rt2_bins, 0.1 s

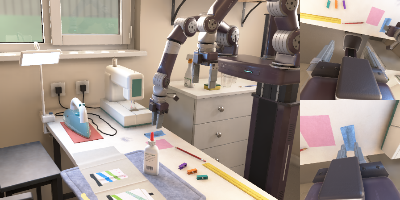R 494 -145 58, 1 -10 -99, 10 -99 10, 27. L 443 119 314, 0 0 -100, 0 -100 0, 94. Camera 1174 1020 551, -46 -85 -27, -88 47 3

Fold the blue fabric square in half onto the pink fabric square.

0 129 121 130 133 129 128 181 128 128 128 128 128 128 0
